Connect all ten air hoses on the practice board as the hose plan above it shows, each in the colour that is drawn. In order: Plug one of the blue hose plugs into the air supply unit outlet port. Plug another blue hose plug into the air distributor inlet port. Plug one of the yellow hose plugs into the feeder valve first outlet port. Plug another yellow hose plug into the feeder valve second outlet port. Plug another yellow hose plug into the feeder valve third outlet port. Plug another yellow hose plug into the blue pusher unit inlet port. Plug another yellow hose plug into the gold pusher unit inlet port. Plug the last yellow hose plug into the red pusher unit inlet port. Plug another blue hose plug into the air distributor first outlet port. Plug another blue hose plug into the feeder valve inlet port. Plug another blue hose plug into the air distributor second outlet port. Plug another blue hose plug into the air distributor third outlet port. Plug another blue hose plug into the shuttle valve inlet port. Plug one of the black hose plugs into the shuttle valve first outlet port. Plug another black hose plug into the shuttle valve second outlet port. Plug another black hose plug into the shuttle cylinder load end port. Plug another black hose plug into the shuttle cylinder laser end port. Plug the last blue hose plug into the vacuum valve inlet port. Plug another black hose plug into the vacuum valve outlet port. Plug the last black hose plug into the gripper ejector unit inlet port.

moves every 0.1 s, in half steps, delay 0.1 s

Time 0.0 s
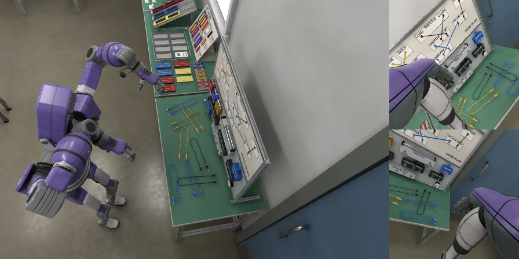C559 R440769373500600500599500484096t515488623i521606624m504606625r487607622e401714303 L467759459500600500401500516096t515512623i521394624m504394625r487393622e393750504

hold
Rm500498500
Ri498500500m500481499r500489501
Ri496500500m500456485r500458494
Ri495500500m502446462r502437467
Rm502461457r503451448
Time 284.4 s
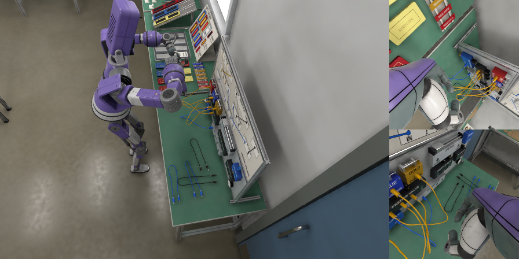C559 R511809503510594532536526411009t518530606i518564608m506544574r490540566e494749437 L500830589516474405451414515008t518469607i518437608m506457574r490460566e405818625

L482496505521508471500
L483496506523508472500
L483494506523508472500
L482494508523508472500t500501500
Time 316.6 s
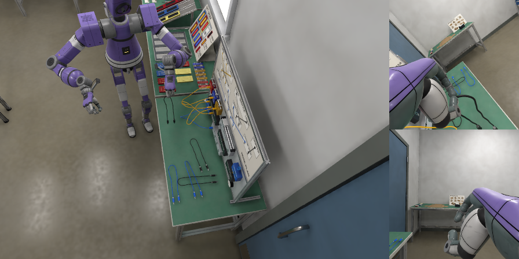C559 R389818459559562447487443419009t518530606i518564608m506544574r490540566e304816549 L488818494503597477489524597000t517462607i519449608m507455563r490456555e508815589

L518516403
L517512407494496497500
L518512403494494497500
L517510404494494497500
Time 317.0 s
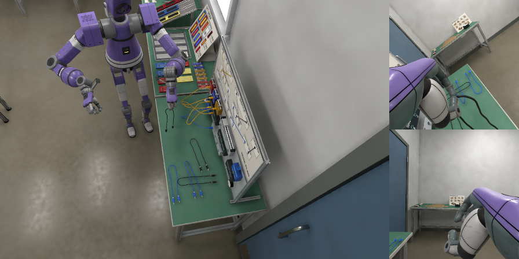C559 R389818459559562447487443419009t518530606i518564608m506544574r490540566e304816549 L492821473504596474486527595000t517462607i519449608m507455563r490456555e501813576

L514506426494496497500
L509504454
L506502479
L504498493499498499500
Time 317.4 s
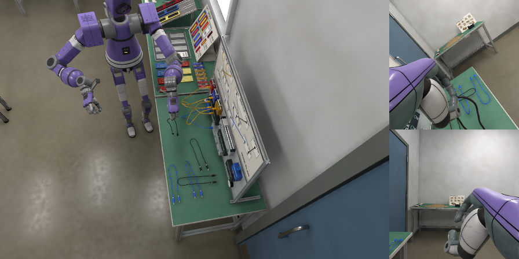C559 R389818459559562447487443419009t518530606i518564608m506544574r490540566e304816549 L495823457505596472483529594000t517462607i519449608m507455563r490456555e493807565

hold
hold
hold
hold
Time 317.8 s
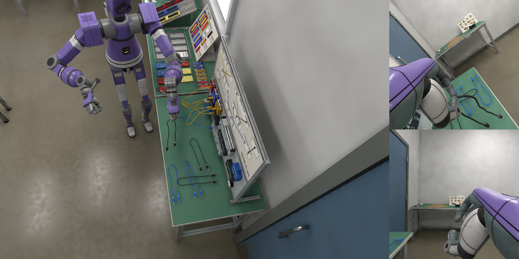C559 R389818459559561447487443419009t518530606i518564608m506544574r490540566e304816549 L496823457506596471482529594000t517462607i519449608m507455563r490456555e493807565

hold
hold
hold
hold
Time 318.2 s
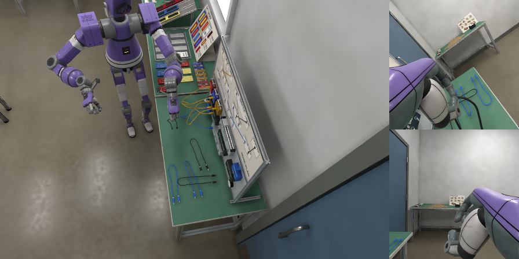C559 R389818459559562447487443419009t518530606i518564608m506544574r490540566e304816549 L496823457506596471482529594000t517462607i519449608m507455563r490456555e493807565

hold
hold
hold
hold
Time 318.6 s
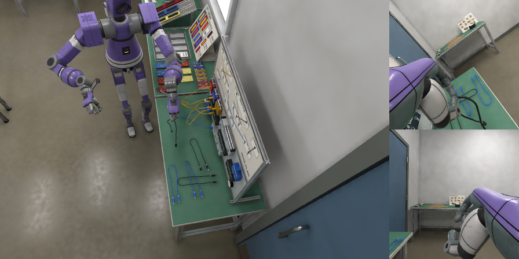C559 R389818459559562447487443419009t518530606i518564608m506544574r490540566e304816549 L496823457506596471482529594000t517462607i519449608m507455563r490456555e493807565

hold
hold
hold
hold
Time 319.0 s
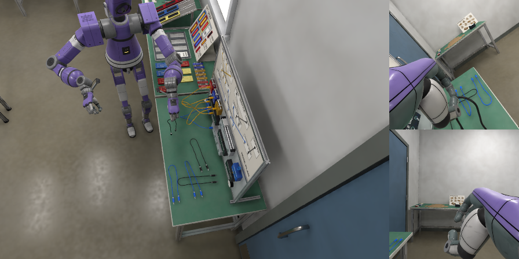C559 R389818459559562447487443419009t518530606i518564608m506544574r490540566e304816549 L496823457506596471482529594000t517462607i519449608m507455563r490456555e493807565

hold
hold
hold
hold
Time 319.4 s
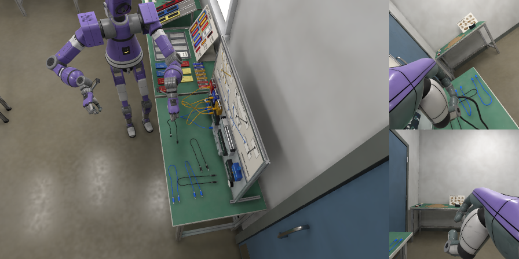C559 R389818459559561447487443419009t518530606i518564608m506544574r490540566e304816549 L496823457506596471482529594000t517462607i519449608m507455563r490456555e493807565

hold
hold
hold
hold
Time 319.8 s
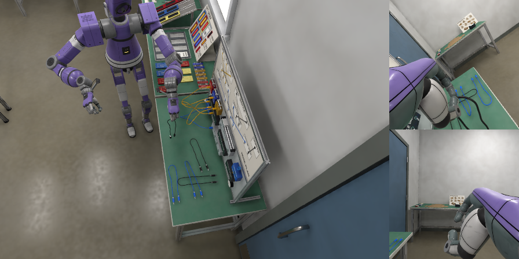C559 R389818459559561447487443419009t518530606i518564608m506544574r490540566e304816549 L496823457506596471482529594000t517462607i519449608m507455563r490456555e493807565

hold
hold
hold
hold
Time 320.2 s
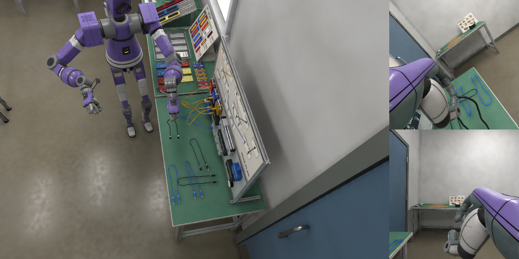C559 R389818459559562447487443419009t518530606i518564608m506544574r490540566e304816549 L496823457506596471482529594000t517462607i519449608m507455563r490456555e493807565

hold
hold
hold
hold
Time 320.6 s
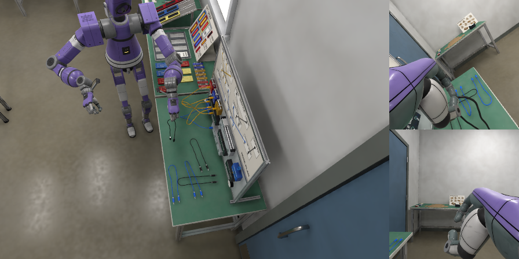C559 R389818459559562447487443419009t518530606i518564608m506544574r490540566e304816549 L496823457506596471482529594000t517462607i519449608m507455563r490456555e493807565

hold
hold
hold
hold
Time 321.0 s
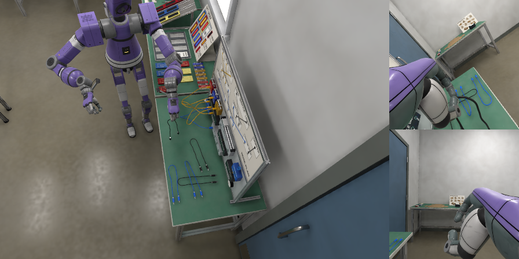C559 R389818459559562447487443419009t518530606i518564608m506544574r490540566e304816549 L496823457506596471482529594000t517462607i519449608m507455563r490456555e493807565

hold
hold
hold
hold
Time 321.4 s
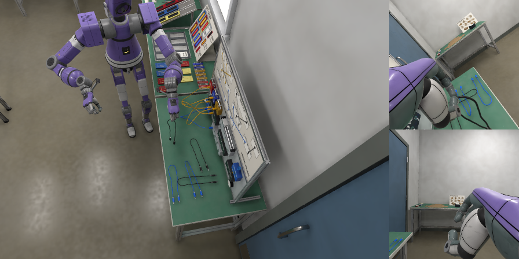C559 R389818459559562447487443419009t518530606i518564608m506544574r490540566e304816549 L496823457506596471482529594000t517462607i519449608m507455563r490456555e493807565

hold
hold
hold
hold
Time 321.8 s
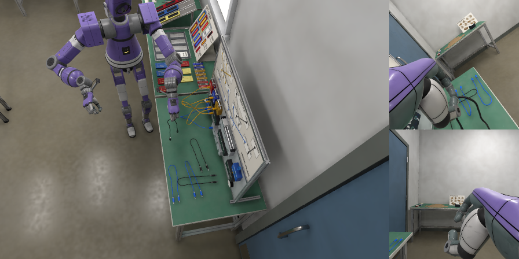C559 R389818459559562447487443419009t518530606i518564608m506544574r490540566e304816549 L496823457506596471482529594000t517462607i519449608m507455563r490456555e493807565

hold
hold
hold
hold
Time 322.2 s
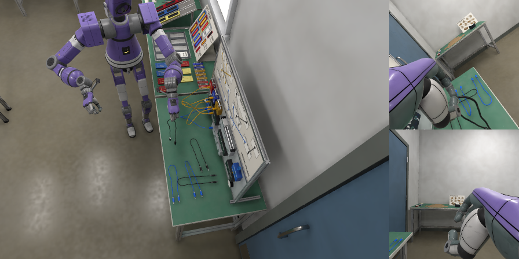C559 R389818459559561447487443419009t518530606i518564608m506544574r490540566e304816549 L496823457506596471482529594000t517462607i519449608m507455563r490456555e493807565

hold
hold
hold
hold
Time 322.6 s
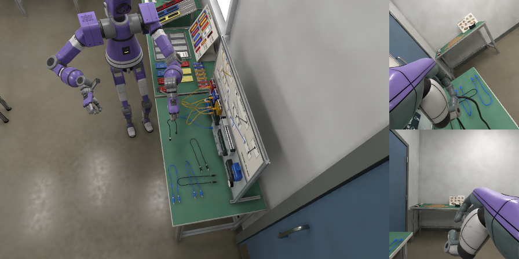C559 R389818459559561447487443419009t518530606i518564608m506544574r490540566e304816549 L496823457506596471482529594000t517462607i519449608m507455563r490456555e493807565

hold
hold
hold
hold
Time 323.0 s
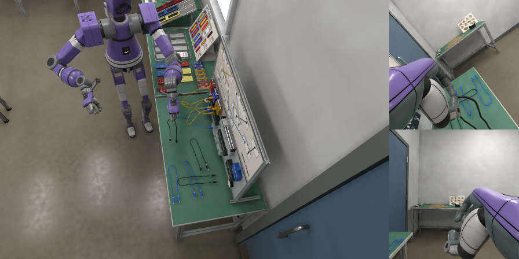C559 R389818459559561447487443419009t518530606i518564608m506544574r490540566e304816549 L496823457506596471482529594000t517462607i519449608m507455563r490456555e493807565

hold
hold
hold
hold
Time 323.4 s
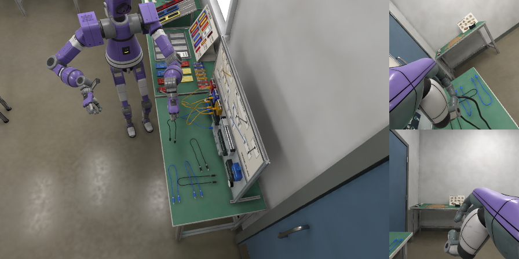C559 R389818459559562447487443419009t518530606i518564608m506544574r490540566e304816549 L496823457506596471482529594000t517462607i519449608m507455563r490456555e493807565

hold
hold
hold
hold
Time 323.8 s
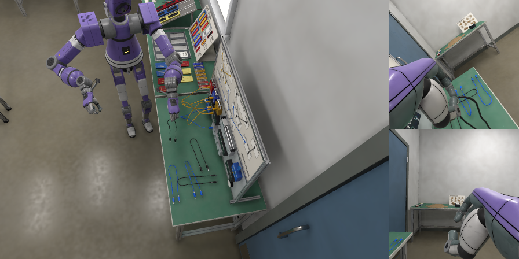C559 R389818459559562447487443419009t518530606i518564608m506544574r490540566e304816549 L496823457506596471482529594000t517462607i519449608m507455563r490456555e493807565

hold
hold
hold
hold
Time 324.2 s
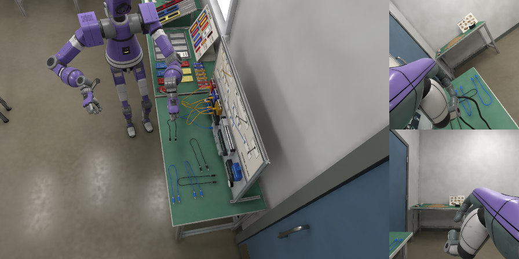C559 R389818459559562447487443419009t518530606i518564608m506544574r490540566e304816549 L496823457506596471482529594000t517462607i519449608m507455563r490456555e493807565

hold
hold
hold
hold
